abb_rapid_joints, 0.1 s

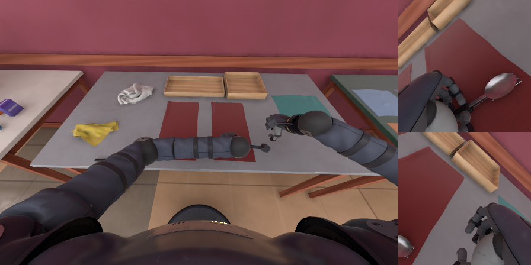R joints 28 73 -39 128 43 -68 54, 464 -310 103, 0 0 -100, 100 -3 0, 15, tips 17 26 107, 17 68 108, 6 44 74, -10 40 66, -22 39 60. L joints 53 -4 -87 90 16 -92 84, 442 -154 7, 0 0 -100, -100 9 0, 3, tips 17 -33 106, 18 -59 107, 6 -45 65, -10 -42 57, -21 -41 52. Torso joints 684. Base. Head 0 54. Camera 123 0 585, 58 0 -81, 0 -100 0
T_ROB_R: MoveAbsJ [28.0,72.8,-39.1,128.1,42.6,-68.2,54.3], vmax, fine, tool0;
T_ROB_R: g_MoveTo 15.0;
T_ROB_R: Set_thumb [17.2,25.8,106.8];
T_ROB_R: Set_index [17.2,68.0,107.5];
T_ROB_R: Set_middle [6.3,43.7,74.1];
T_ROB_R: Set_ring [-10.1,40.0,66.0];
T_ROB_R: Set_little [-21.6,39.3,59.6];
T_ROB_L: MoveAbsJ [52.7,-4.3,-86.8,90.1,15.7,-92.0,83.9], vmax, fine, tool0;
T_ROB_L: g_MoveTo 3.2;
T_ROB_L: Set_thumb [16.7,-33.5,106.3];
T_ROB_L: Set_index [18.5,-58.7,107.1];
T_ROB_L: Set_middle [6.2,-44.7,64.8];
T_ROB_L: Set_ring [-10.4,-42.4,57.4];
T_ROB_L: Set_little [-21.3,-41.0,52.2];
Set_torso [683.8];
Set_base [0.0,0.0,0.0];
Set_head [0.0,54.4];

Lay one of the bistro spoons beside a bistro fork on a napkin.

T_ROB_R: g_MoveTo 15.1;
T_ROB_R: Set_thumb [17.1,25.2,106.6];
T_ROB_R: Set_index [17.7,67.5,107.5];
T_ROB_R: Set_middle [6.3,43.9,74.1];
T_ROB_R: Set_ring [-10.2,40.0,66.1];
T_ROB_R: Set_little [-21.0,39.5,59.0];
T_ROB_L: g_MoveTo 1.4;
T_ROB_L: Set_thumb [16.8,-34.0,105.3];
T_ROB_L: Set_index [18.5,-57.2,106.6];
T_ROB_L: Set_middle [6.2,-44.8,64.8];
T_ROB_L: Set_ring [-10.2,-42.2,57.3];
T_ROB_L: Set_little [-20.8,-40.5,53.0];
